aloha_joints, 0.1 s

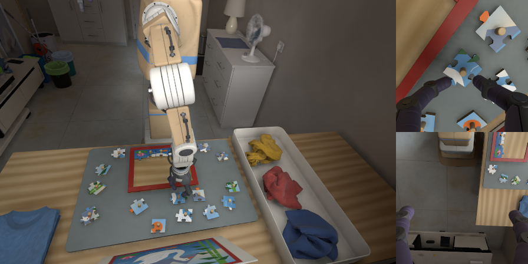R joints 164 -19 -132 72 7 83 147, 279 54 616, 0 0 -100, 0 100 0, 126, tips 0 -74 146, 0 74 147. L joints -33 90 -67 103 11 -13 40, -19 542 72, 0 0 -100, -67 74 -1, 28, tips 0 23 146, 0 -22 147. Torso joints 669. Base. Camera 59 970 805, -21 -71 -68, -98 19 10
[-0.583, 1.567, -1.174, 1.792, 0.196, -0.219, 0.695, 0.22, 0.000, 0.023, 0.146, 0.000, -0.022, 0.147, 2.865, -0.338, -2.312, 1.254, 0.120, 1.452, 2.570, 1.00, 0.000, -0.074, 0.146, 0.000, 0.074, 0.147, 0.669, 0.000, 0.000, 0.000]

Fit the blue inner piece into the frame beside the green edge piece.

[-0.570, 1.533, -1.162, 1.751, 0.171, -0.209, 0.689, 0.23, 0.000, 0.022, 0.146, 0.000, -0.022, 0.147, 2.865, -0.339, -2.312, 1.254, 0.120, 1.452, 2.570, 1.00, 0.000, -0.074, 0.146, 0.000, 0.074, 0.147, 0.669, 0.000, 0.000, 0.000]
